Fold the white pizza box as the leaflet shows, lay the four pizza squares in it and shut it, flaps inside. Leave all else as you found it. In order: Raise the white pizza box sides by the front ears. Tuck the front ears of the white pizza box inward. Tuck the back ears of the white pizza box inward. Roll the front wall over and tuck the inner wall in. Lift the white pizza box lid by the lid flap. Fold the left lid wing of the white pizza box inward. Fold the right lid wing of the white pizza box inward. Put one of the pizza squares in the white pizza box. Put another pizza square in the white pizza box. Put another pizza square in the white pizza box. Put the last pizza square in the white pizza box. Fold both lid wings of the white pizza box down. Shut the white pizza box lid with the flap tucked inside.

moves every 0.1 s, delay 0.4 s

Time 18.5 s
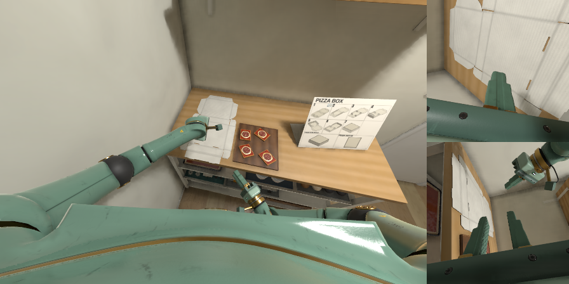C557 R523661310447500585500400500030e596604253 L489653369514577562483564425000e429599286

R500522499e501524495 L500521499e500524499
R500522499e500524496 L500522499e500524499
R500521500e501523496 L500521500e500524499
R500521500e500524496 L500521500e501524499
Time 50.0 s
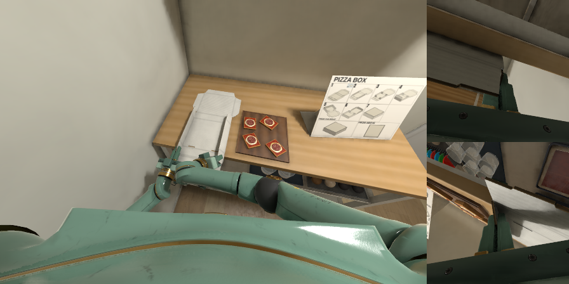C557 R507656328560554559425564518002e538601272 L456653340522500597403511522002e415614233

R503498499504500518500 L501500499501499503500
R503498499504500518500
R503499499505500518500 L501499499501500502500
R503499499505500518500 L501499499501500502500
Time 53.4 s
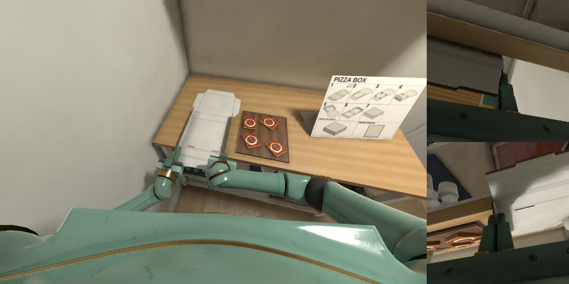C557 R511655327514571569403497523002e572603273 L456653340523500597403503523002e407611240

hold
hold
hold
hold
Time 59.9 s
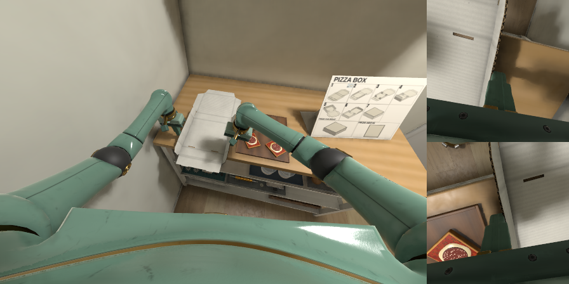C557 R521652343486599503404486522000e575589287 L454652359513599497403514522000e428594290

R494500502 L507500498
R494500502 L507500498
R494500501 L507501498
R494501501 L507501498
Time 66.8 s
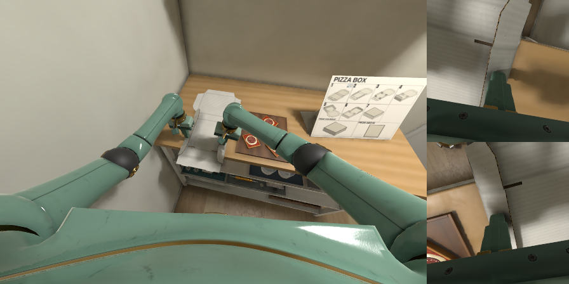C557 R511655346487599503403487522000e564589290 L465655357513599497404513523000e433595290

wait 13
R500499498 L500499498
R503496496500500502500 L497498499499501499500
R505495496 L495497499
R507496496 L493496500
R508497497 L492497501
R509498498 L490497502
R509499498 L490498502
R510499498 L489498502
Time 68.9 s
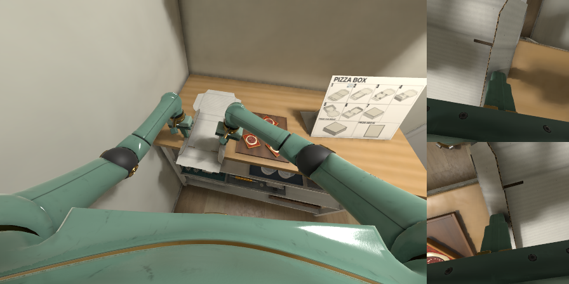C557 R512654345486599504404485522000e567589289 L463654356514599496404514523000e432595290

R511499497 L489498502
R512498497 L488497502
R512495496 L488495502
R510493496 L489492501
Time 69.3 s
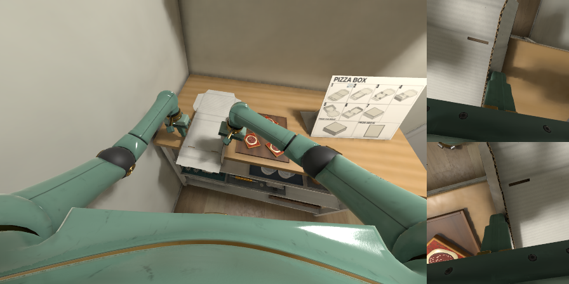C557 R515652344486599503404485522000e571589288 L460652357514599496404515523000e430594290

R505490493 L491489497
R500488490499501500513 L495488491500500500513
R495491487497500498500 L498492486499500502500
R492497485495500497518 L501497483497500504525
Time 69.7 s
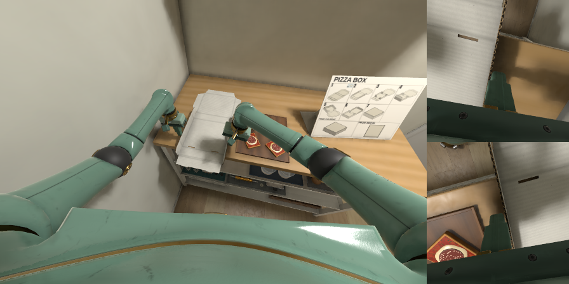C557 R520651343486599504404485522000e575590287 L455651358514599496404515523000e428594290

R490500484494500496500 L502500482496500506500
R490500483494500496513 L502500482496501506512
R491499484494499496500 L502500481496501506500
R491498484494499497512 L502500481496500506513
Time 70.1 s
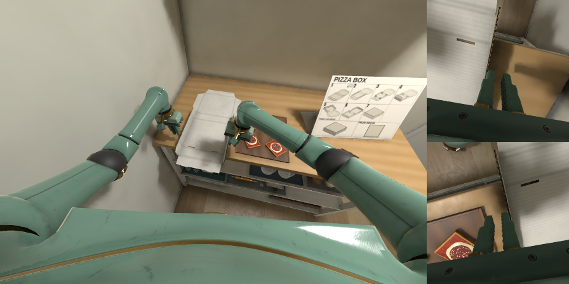C557 R520647340487599502404486523013e578589286 L453647355513599496404514523013e425595288

R490498484494500497500 L502499482496500506500
R491500485495500497500 L502500483496500505500
R495500491497500498500 L501500488
R498500496 L501500495499500501500
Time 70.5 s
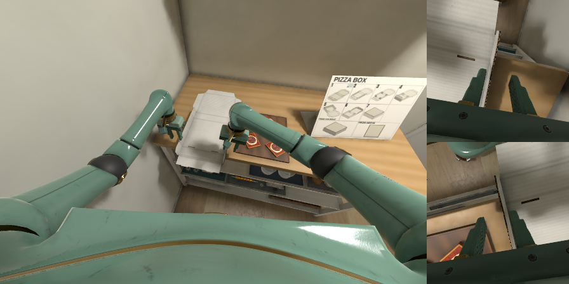C557 R517648333492600494403494523038e575589288 L453647347505599491403507523037e425598285

hold
hold
R499505499499500500496 L501504499500500500496
R497510497 L502509497
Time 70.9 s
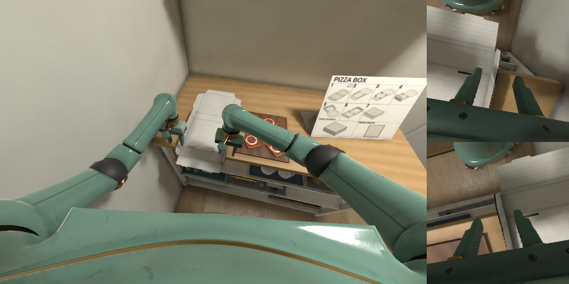C557 R513647327496599487403499523050e572588289 L454647341498599486403501523050e425599283

R496512497500500500496 L502513496500500500496
R497512498501500500496 L501513496
R497512498500500500496 L501512496500500500496
R497512498500500500496 L501511496
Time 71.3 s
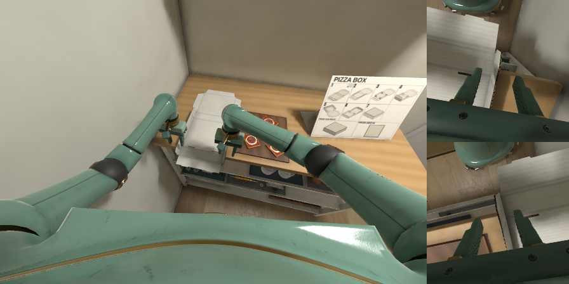C557 R513648327496599487403499523048e571589289 L454648341498599486403501523046e425600283

R497509499500500500496 L502509497500500500496e504503496
R498505499501500500496 L502506499
R498503500501500500496 L502504499500500500496
R498503500500500500496 L502504499
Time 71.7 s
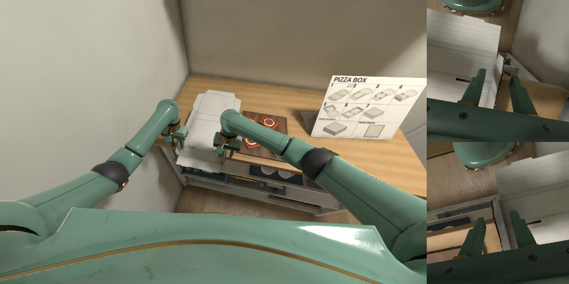C557 R512653326496599486403500523040e569591287 L455653339498599486403501523038e425601282

R497502500500500500496 L502503499500500500496
R498501500500500500496 L502501499
R499500500500500500496 L502499499500501500496
R500499500500500500496
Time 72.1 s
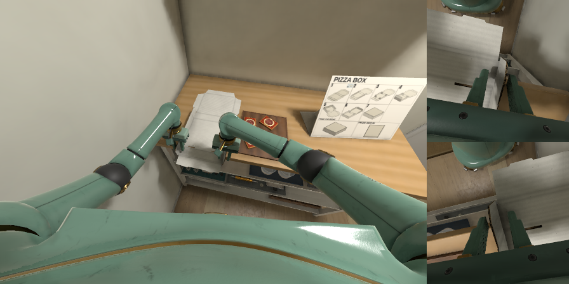C557 R511657326496599487403499523032e567592287 L456657339498599485403501523030e427602281

R500499500500500500496 L501499500500500500496
R500500500500500500496
R500500500500500500496 L500500500501500500496
R500500499500500500496
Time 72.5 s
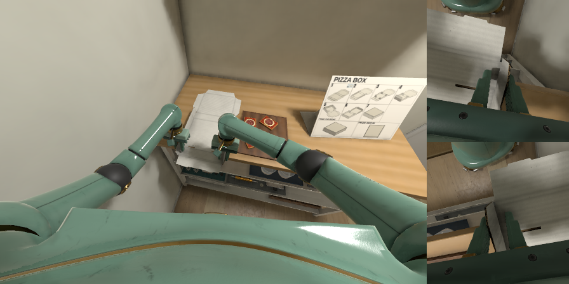C557 R510657326496599486403500523024e566592287 L457657339497599485403501523022e427602281

R500499499500500500496 L500500499500500500496
R500499499500500500496
R500499500500500500497 L501499500500500500497
R500500500500500500497
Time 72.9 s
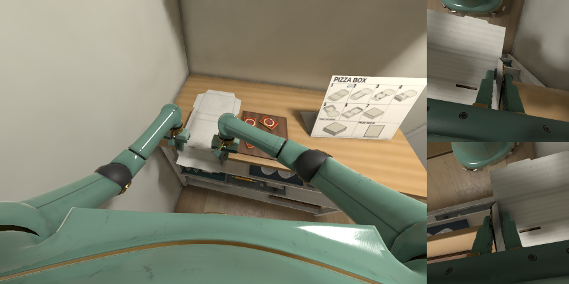C557 R510657326496599486403500523016e566592287 L457657339497599486403501523014e427602281

L500499500500500500497
R500500500501500500497
hold
L502500499
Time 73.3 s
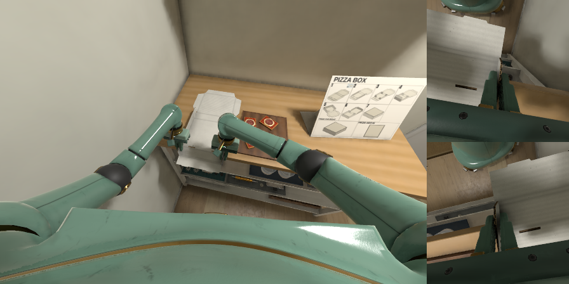C557 R510657326496599486403500523009e566592287 L457657339497599486403501523005e427602281

hold
L502500499500500499506
R498499500500499501506
hold
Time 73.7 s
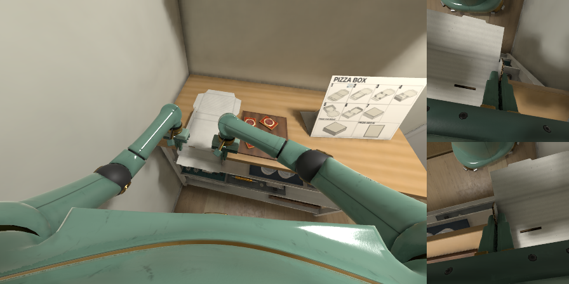C557 R510657326497599487403500524002e567592287 L456657339497599486403500523002e427602281

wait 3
R498499499500503500500 L503499499500498500500
R497499499500506500500 L503499499500494500500
R496499500500509501500 L504499499500490499500
R495499501501512501500 L505499499500487499500
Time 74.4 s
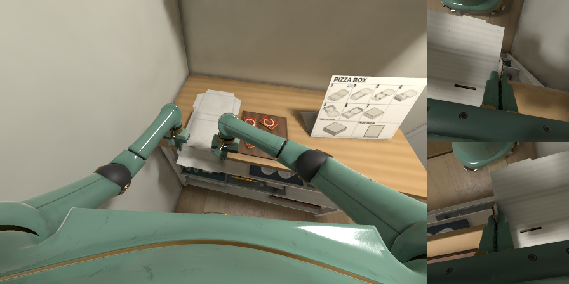C557 R510657326497599486403500523003e566592287 L456657339497599486403500523002e427602281

R495499501501516501500 L506499499500484499500
R495499502500518501500 L506500499500482499500
R495500502500519501500 L506500499500481499500
R495500502500520500500 L505499500500481500500
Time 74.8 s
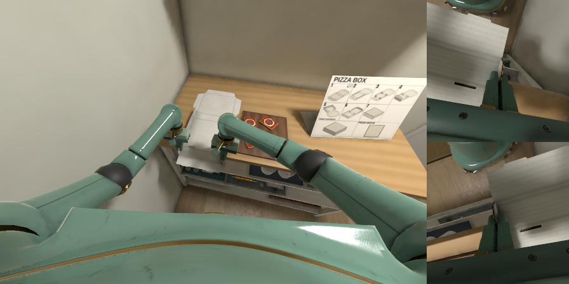C557 R509657326496599486405500531003e566592287 L457657339498599486401500515002e428602281

R495499502500520500500 L505499501500481500500
R495499503500519500500 L506499501500481500500
R496500503501519500500 L505500501500480500500
R497500504501519500500 L505499502500480499500e506504496
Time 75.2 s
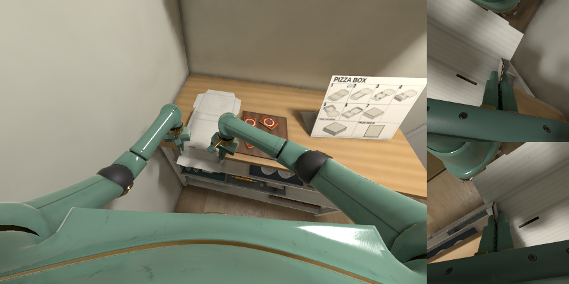C557 R508657327492599488415500553003e566592286 L459657338502599486400501490002e429603280

R497499504501519501500 L505500502500481499500
R497499504500519500500 L505500502500481500500
R497500504500519500500 L504500502500481501500
R498500504500519500500 L504499502500481500500
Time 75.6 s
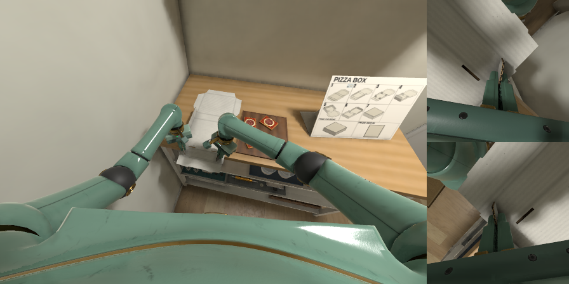C557 R506657328490599491434500575003e566593286 L461657339506599487407500463002e430603279

R498500504500519500500 L503499503501481500500
R499499504500519500500 L503499503501481500500
R499500504500519500500 L503499503500481500500
R500500505500519500500 L503499504500481500500
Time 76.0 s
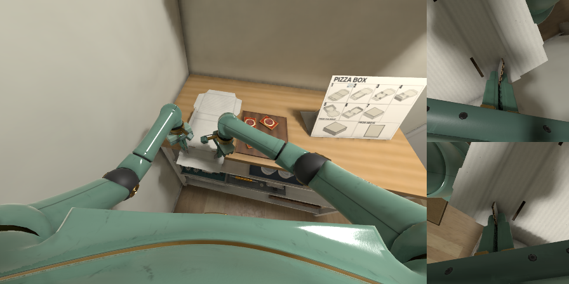C557 R505657330487599494457500590003e565593285 L463657340509599489421500439002e433604278

R500500505500520500500 L502500504501481500500
R500500505500520500500 L501500504501481500500
R501499504500519499500 L501500504500480501500
R501499504500518499500 L501499504500482501500
